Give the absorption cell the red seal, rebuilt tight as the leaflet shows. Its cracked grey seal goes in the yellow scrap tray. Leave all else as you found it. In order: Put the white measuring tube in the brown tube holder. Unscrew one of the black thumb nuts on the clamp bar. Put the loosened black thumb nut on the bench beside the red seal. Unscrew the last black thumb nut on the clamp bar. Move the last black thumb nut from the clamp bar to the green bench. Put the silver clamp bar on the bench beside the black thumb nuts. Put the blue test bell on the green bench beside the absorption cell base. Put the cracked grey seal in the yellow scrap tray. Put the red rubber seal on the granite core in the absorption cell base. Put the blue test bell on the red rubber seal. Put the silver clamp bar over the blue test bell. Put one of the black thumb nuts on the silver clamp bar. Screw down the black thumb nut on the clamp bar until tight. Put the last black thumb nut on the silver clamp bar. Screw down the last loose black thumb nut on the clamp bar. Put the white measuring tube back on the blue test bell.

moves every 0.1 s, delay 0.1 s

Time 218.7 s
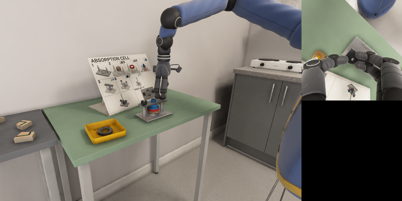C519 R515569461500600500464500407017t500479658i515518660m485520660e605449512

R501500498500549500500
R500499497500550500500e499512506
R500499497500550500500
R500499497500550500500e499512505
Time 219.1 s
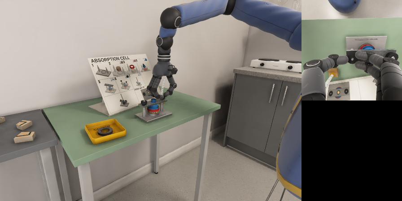C519 R516569460500600500412500452017t500479658i515518660m485520660e604453514

R500499498500550500500
R500500498500547500500t500513493i500487493m500487493e501510505
R500500498500530500500t500505498i500495498m500495498e501503502
R500499499500509500500t500499500i500501500m500501500e502492498
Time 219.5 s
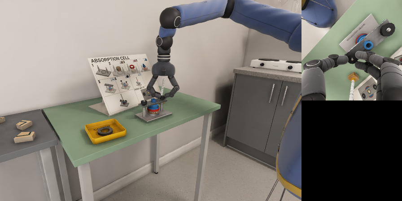C519 R516569460500600500401500512017t500479658i515518660m485520660e604457516

R500499499500484500500t500498500i500502500m500502500e502482493
R501499500500465500500t500496500i500504500m500504500
R500499500500454500500t500495500i500505500m500505500e502487495
R499498500500451500500i500505500m500504500
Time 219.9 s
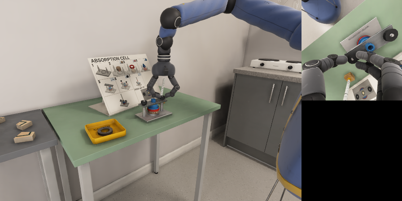C519 R516569460500600500400500498021t500477658i515520660m485521661e604451513

R499498499500450500500e501489495
R500498498500450500500t500499501
R500498499500450500500e501489495
R500498499500451500500
